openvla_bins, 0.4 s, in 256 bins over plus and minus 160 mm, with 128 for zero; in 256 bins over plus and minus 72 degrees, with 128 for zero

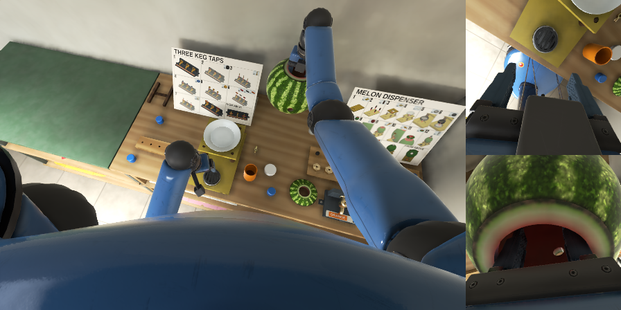R 247 -295 817, 0 40 91, 92 37 -16, 54. L -114 53 742, 7 24 97, 98 -18 -3, 80. Base. Camera 933, 0 -40 -92

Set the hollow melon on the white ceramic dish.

128 121 114 128 128 128 165 128 121 113 128 128 128 218 128 128 128
